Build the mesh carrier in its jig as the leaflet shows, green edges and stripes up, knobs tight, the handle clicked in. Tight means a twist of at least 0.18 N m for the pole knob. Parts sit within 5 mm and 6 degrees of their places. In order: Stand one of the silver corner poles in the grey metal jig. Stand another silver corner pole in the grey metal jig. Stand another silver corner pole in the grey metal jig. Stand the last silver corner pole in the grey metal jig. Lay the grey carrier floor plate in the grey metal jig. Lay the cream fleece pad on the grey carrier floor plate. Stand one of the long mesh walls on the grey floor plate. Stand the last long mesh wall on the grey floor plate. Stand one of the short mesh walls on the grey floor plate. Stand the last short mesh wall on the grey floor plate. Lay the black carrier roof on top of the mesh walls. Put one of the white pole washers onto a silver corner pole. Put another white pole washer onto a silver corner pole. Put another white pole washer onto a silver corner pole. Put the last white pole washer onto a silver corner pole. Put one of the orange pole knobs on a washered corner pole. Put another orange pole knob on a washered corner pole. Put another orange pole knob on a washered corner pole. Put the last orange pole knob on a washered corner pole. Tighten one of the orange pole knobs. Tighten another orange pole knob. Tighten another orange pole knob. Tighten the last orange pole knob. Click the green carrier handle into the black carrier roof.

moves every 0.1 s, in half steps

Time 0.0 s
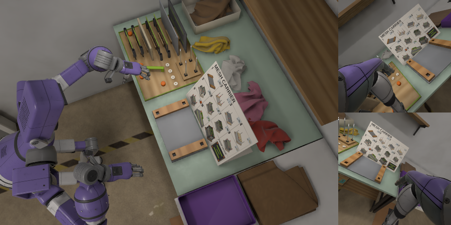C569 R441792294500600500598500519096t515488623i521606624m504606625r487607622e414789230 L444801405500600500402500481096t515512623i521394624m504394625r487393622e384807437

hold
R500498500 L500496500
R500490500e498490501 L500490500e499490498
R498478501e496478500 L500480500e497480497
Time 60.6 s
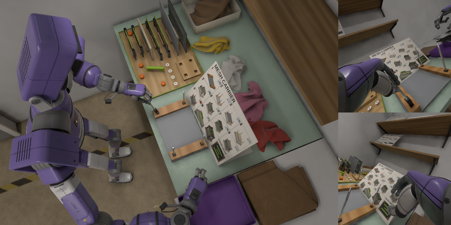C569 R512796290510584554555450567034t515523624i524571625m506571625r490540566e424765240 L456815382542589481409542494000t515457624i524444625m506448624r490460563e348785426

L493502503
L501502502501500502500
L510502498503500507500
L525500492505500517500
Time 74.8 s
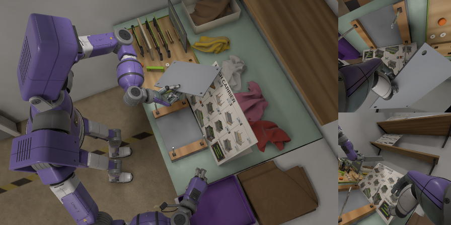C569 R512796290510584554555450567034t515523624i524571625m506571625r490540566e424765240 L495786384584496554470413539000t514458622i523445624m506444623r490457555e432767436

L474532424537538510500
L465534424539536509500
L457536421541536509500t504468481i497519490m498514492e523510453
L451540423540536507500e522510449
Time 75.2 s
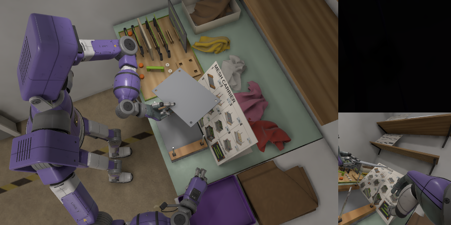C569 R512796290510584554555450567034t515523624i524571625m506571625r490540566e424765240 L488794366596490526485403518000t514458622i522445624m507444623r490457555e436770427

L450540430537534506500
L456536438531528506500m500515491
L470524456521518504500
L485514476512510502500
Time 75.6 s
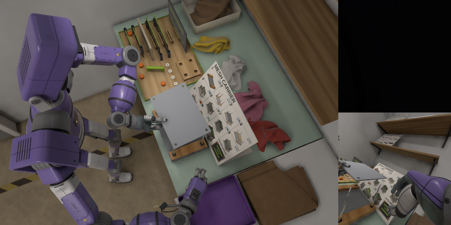C569 R512796290510584554554450567034t515523624i524571625m506571625r490540566e424765240 L479801352599490504490400497000t514458622i521445624m504445622r490457555e439772417

hold
hold
hold
hold
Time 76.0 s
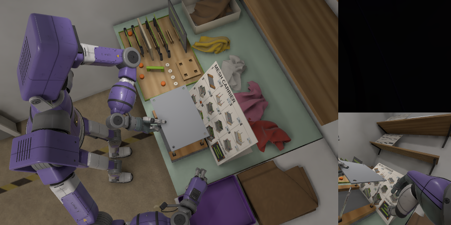C569 R512796290510584554554450567034t515523624i524571625m506571625r490540566e424765240 L479802351600491502491401496000t514458622i521445624m504445622r490457555e439773417

L500512504499502503500
L499522507497504503500
L499522507497502503500
L499516507497502503500
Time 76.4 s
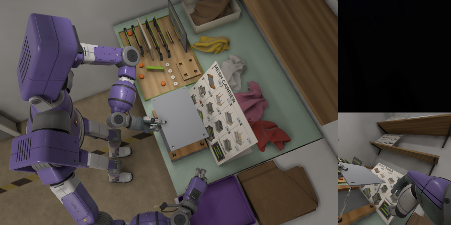C569 R512796290510584554555450567034t515523624i524571625m506571625r490540566e424765240 L479805352600493501493400498000t514458622i521445624m504445622r490457555e437773419

L499508503
hold
L500500500
hold
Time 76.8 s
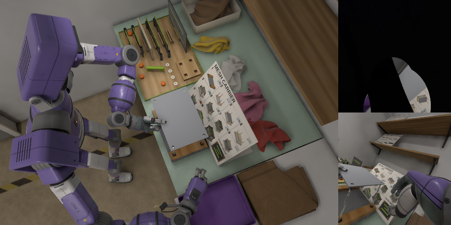C569 R512796290510584554555450567034t515523624i524571625m506571625r490540566e424765240 L479806353600494500494400499000t514458622i521445624m504445622r490457555e437773420

L500500500
L499502498501500497500
L499506498
L499508498
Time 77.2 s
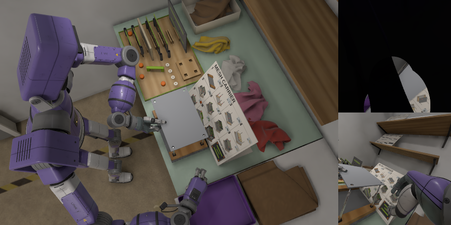C569 R512796290510584554555450567034t515523624i524571625m506571625r490540566e424765240 L479807352600493500493400498000t514458622i521445624m504445622r490457555e437773419

L499508498
L500508500
L500510500
L500514500
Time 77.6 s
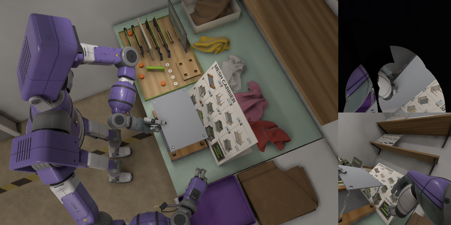C569 R512796290510584554554450567034t515523624i524571625m506571625r490540566e424765240 L479809352600493500493400498000t514458622i521445624m504445622r490457555e436774419

L500518500
L500520500
L500522500
L500514500
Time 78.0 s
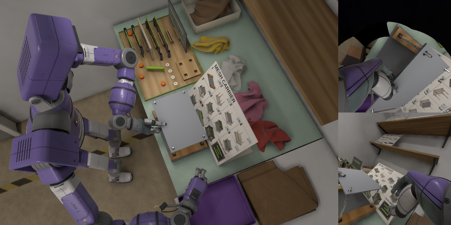C569 R512796290510584554555450567034t515523624i524571625m506571625r490540566e424765240 L479814352600493500493400498000t514458622i521445624m504445622r490457555e435775418

hold
hold
L500524500
L498550501
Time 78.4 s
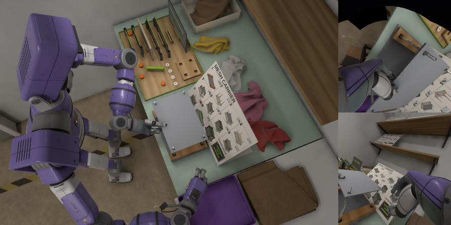C569 R512796290510584554555450567034t515523624i524571625m506571625r490540566e424765240 L479818352600493500493400498000t514458622i521445624m504445622r490457555e435776418

L496568502
L498572501500500500500i498521489m501514493
L497570499498500505500e488516483
L497560499496500511500t503475488i499516493m501511495
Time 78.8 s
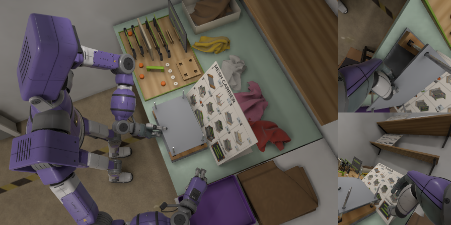C569 R512796290510584554554450567034t515523624i524571625m506571625r490540566e424765240 L478833352600495500495400499000t514458622i522445624m505444623r490457555e431781415

L500544500492500521500t501491497i499505498m500504498
L500534500490498533500t500501500i499499500m499500500
L500524500487498536500i498498500m499499499
L496518500487498536500t499499499i499501499m499500499
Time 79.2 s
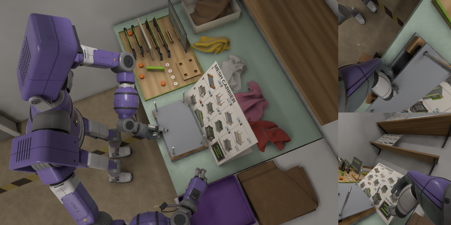C569 R512796290510584554555450567034t515523624i524571625m506571625r490540566e424765240 L478841352598518501518402508003t514461622i522443624m505443623r490457555e431780417

L488512498489500531500t499499499i499500499m499501499
L478506494491500524500t500502500i499497500m499498500
L456500495494498511500t500504500i499494501m499496500
L436494499496494500500i500496501
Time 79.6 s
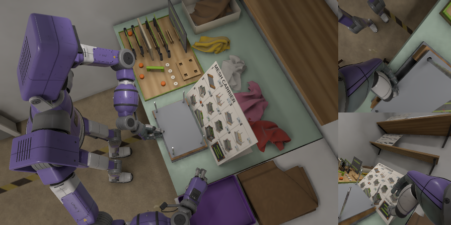C569 R512796290510584554555450567034t515523624i524571625m506571625r490540566e424765240 L471842352595531501531406513009t514463622i521439624m503439623r490457555e431779419

L432484523491480484500i500499500
L436478547483466470500t500503501i501501500m501500501r500501503e445526530
L438474564477456462500t501504501i502499500m502500501r500501505
L443470570473450457500t501505502i502498501m502499502r500501505
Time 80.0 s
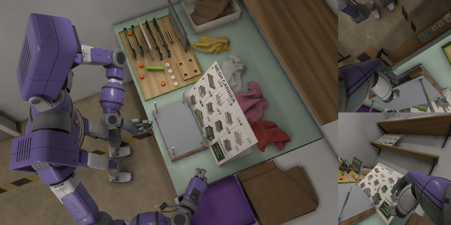C569 R512796290510584554554450567034t515523624i524571625m506571625r490540566e424765240 L457837363596512523505405531014t514467623i522439625m505438624r490458559e420785425

L450468570472450455500i502497501m502498502r500501505
L455466572472448455500m501498501r500501505
L469470574469446459500r500501505
L482474575468446461500r500501503e439512515
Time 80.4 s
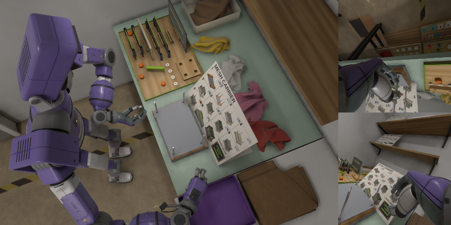C569 R512796290510584554554450567034t515523624i524571625m506571625r490540566e424765240 L448829380581494558462419545019t514470624i524436625m506436625r490459565e406788430

L500474572465446465500m500499500r500501502e430512515
L515472570462446468500e430510510
L531474572461446471500e441508506
L539478575459446472500e467502505
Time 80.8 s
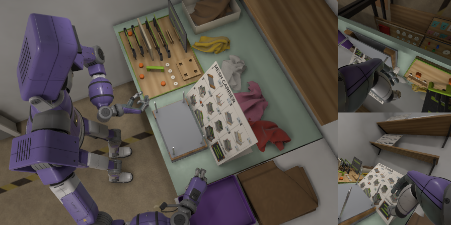C569 R512796290510584554554450567034t515523624i524571625m506571625r490540566e424765240 L451824397550500587428445542019t514470624i524436625m506436625r490460566e392790432

L541478574458448473500e488496507
L541478574458448474500e486498504
L541478576458448474500e490500502
L542476578458448474500
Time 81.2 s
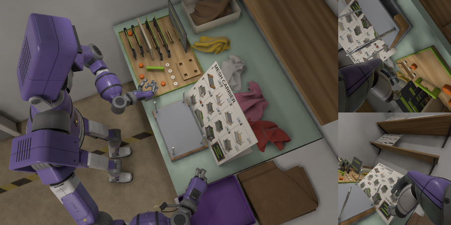C569 R512796290510584554555450567034t515523624i524571625m506571625r490540566e424765240 L458820412519521596408469525020t514470624i524436625m506436625r490460566e389790433

L545474579458450474500
L544472581458450474500
L534474583458450474500
L523476584457454477500t501503500i500497500m500498500
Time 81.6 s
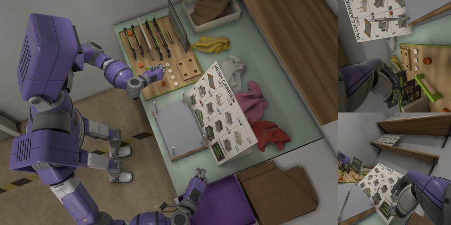C569 R512796290510584554555450567034t515523624i524571625m506571625r490540566e424765240 L466816432486553583401492489020t514470624i524436625m506436625r490460566e391788436

L512480578461466480500t501506500i500493500m500494500
L502486571464476483500i500494500
L490492568468484486500t500504500e462470543
L481492571468488487500
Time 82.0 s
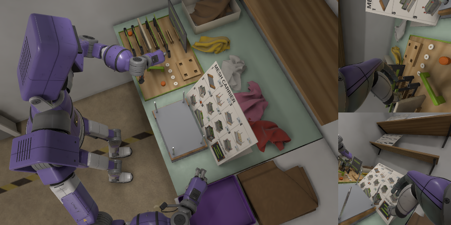C569 R512796290510584554554450567034t515523624i524571625m506571625r490540566e424765240 L465814446481576563404499473031t515476624i524430625m506430625r490460566e386784443

L472494575467492488500
L468496577466494486500
L467498580466496486500
L469498579464496487500
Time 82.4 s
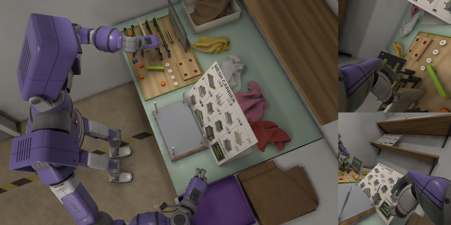C569 R512796290510584554554450567034t515523624i524571625m506571625r490540566e424765240 L458814463487591540405500469032t515476624i524430625m506430625r490460566e371773452

L469498579464496487500
L469498579466496486500
L467498580466496486500
L469500579466494486500
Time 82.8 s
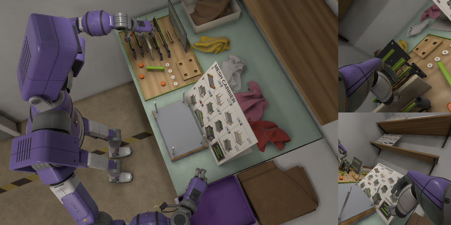C569 R512796290510584554554450567034t515523624i524571625m506571625r490540566e424765240 L453814477494598517406500467032t515476624i524430625m506430625r490460566e358765455

L472500567471496489500
L478500551479496492500
L487498530489498494500
hold
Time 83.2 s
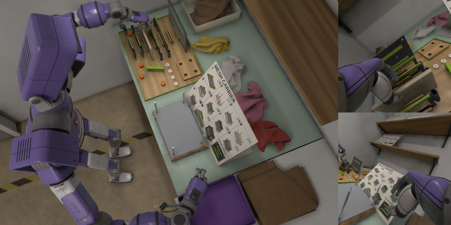C569 R512796290510584554554450567034t515523624i524571625m506571625r490540566e424765240 L448814487501600500407502464032t515476624i524430625m506430625r490460566e355762455

hold
hold
hold
L502522499t500496500i500503500m500502500
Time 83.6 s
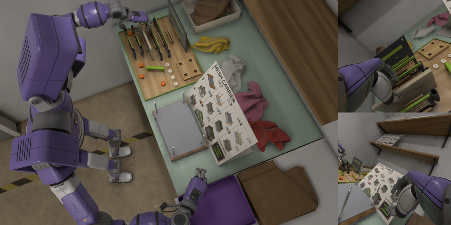C569 R512796290510584554554450567034t515523624i524571625m506571625r490540566e424765240 L448814487501600501407502464032t515476624i524430625m506430625r490460566e355762455

L503540501498500501500t500497500i500501500m500501500
L503544501t500491498i499504499m500504499r500500498
L503534501t500496500i500504500m500504500r499500500
L503522501501500502500t500497500i500505500m500504500r500500501
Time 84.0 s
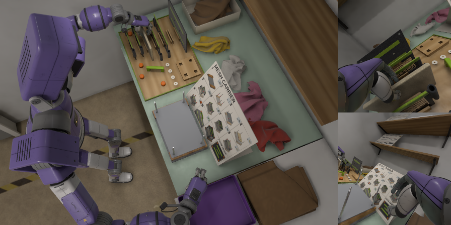C569 R512796290510584554554450567034t515523624i524571625m506571625r490540566e424765240 L449822487501600500407501464021t515470624i523434625m506434625r490460565e356764454

L503510501t500499501m500504501r500500501
Lt500498500i500505500m500504500
L500500500t500497500i500505500m500505500
Lt500496500i500505500m500505500
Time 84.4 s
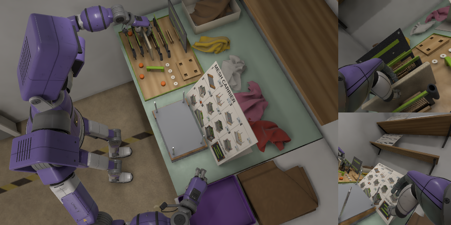C569 R512796290510584554554450567034t515523624i524571625m506571625r490540566e424765240 L449823488500600500407500464014t515468624i524440625m506439625r490460566e357765454

Li500505500m500505500
Lt500496500i500505500m500505500
L500496500t500501500i500501500m500505500
L500474500t500496499i499502499m500501499
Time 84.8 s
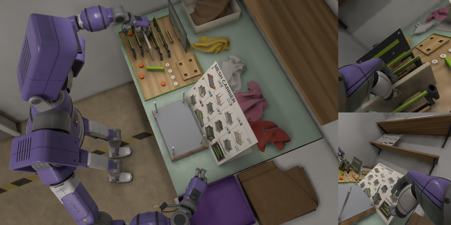C569 R512796290510584554555450567034t515523624i524571625m506571625r490540566e424765240 L449822487500600500407500464010t515468625i524443626m506443626r490460566e357764454

L504446498t501487496i499505498m500504497r500500498
L507430486t502479493i498509497m500506496r500500497
L512428467t502479492i498510496m500508496
L522454436i498511496m499509496r500500497
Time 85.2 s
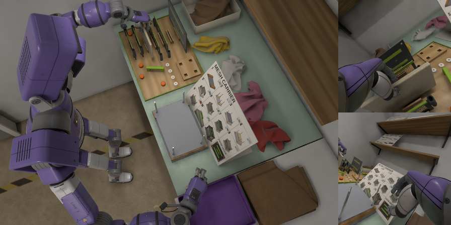C569 R512796290510584554554450567034t515523624i524571625m506571625r490540566e424765240 L451808482500600500407500464007t515464624i523443626m507443625r490460563e356761456

L534484411t502481493r500500497
L539498398e523508503
L539500398r500500497
L539502398
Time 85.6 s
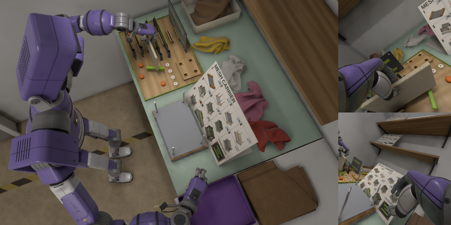C569 R512796290510584554555450567034t515523624i524571625m506571625r490540566e424765240 L459807460500600501407500464007t515465624i524443626m505443625r490460560e361763457

L535504400m500509496r500499497
L535502400
L537500399
L541498399r500499498
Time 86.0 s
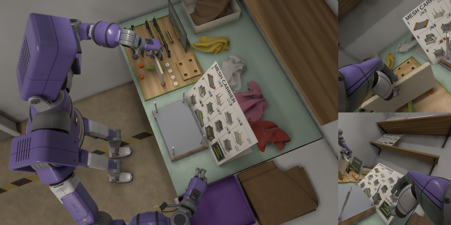C569 R512796290510584554555450567034t515523624i524571625m506571625r490540566e424765240 L467808439500600501407500464007t515465624i524443626m506443625r490459558e372769455

L541500399498500501500
L538500396
L535498395r500499499
L535498395499500498500
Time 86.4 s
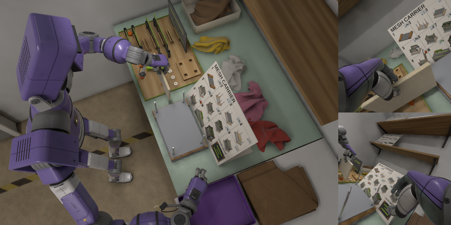C569 R512796290510584554555450567034t515523624i524571625m506571625r490540566e424765240 L476808416500600500407500464007t515465624i524443626m506443625r490458556e389780446

L536498397
L534498398500500496500
L531500401501500493500
L525502396504500485500
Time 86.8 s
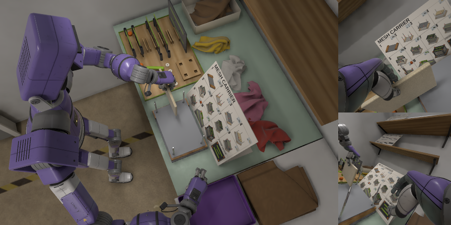C569 R512796290510584554555450567034t515523624i524571625m506571625r490540566e424765240 L483807394504600501407504463007t515465624i524443626m506443625r490457555e403789430

L519504392509500476500e532526432
L513506390511500471500e520524435
L508508392512500467500e509522431
L507508395513500464500e503518431
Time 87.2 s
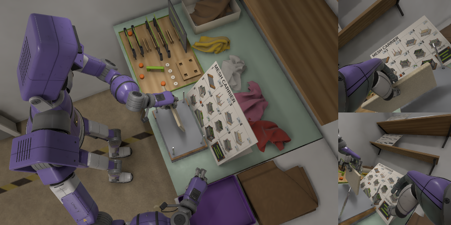C569 R512796290510584554554450567034t515523624i524571625m506571625r490540566e424765240 L487809370526596510411528464007t515465624i524443626m506443625r490457555e408794415

L505510400514500466500e503516431
L504506418510502472500e504510444
L503504442507502480500e504506459
L502502473504500489500e502502480
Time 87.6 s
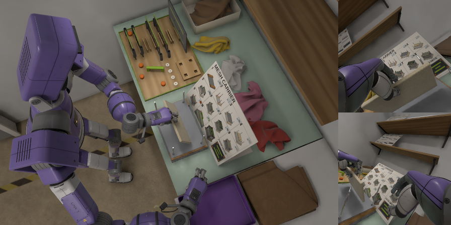C569 R512796290510584554555450567034t515523624i524571625m506571625r490540566e424765240 L488810355543589517418546468007t515465624i524443626m506443625r490457555e409796403

hold
hold
hold
L488518498503500488500
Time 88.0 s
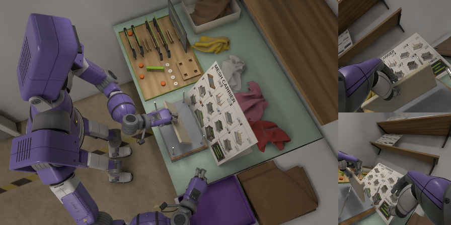C569 R512796290510584554554450567034t515523624i524571625m506571625r490540566e424765240 L488810355545588517419548468007t515465624i524443626m506443625r490457555e409796402

L478534494509500475500
L470544491511502469500
L468544492512502467500
L471544493512500467500
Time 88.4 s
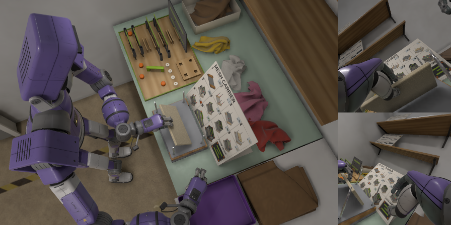C569 R512796290510584554554450567034t515523624i524571625m506571625r490540566e424765240 L483819353564573524432568473007t515465624i524443626m506443625r490457555e402798403

L472542490512500467500
L473542488512500467500e493504483
L473540488511500469500
L474542490510500474500
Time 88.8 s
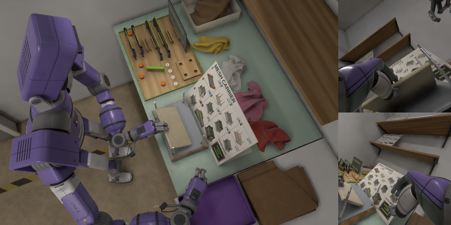C569 R512796290510584554554450567034t515523624i524571625m506571625r490540566e424765240 L477827351580553529451585480007t515465624i524443626m506443625r490457555e400799400

L476544489508500479500
L479546492
L481546495
L484540498501500502500
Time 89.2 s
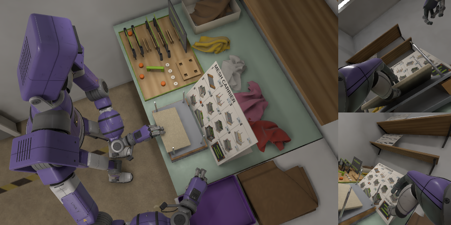C569 R512796290510584554554450567034t515523624i524571625m506571625r490540566e424765240 L473836349583546531458589482007t515467625i524445625m506444624r490457555e398800392

L488536498t502484495i499507498m500505498
L495532498t500494498i500502499m500502499
L497528497499500503500t500499499i500499500m500499500
L499518498t500499499i500498500m500499500
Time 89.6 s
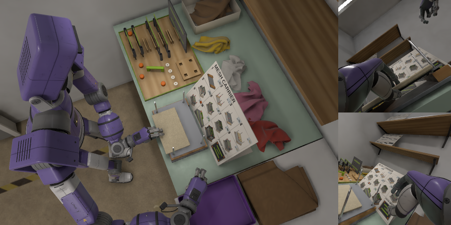C569 R512796290510584554555450567034t515523624i524571625m506571625r490540566e424765240 L471842349584545531459589483012t515469625i524443625m506442624r490457555e397800387

Lt500499499i500497500m500498500
Lt500501500i500498500m500499500
Lt500504500i500494500m500496500r500501502
Lt500509500i500488500m500489500r500501505
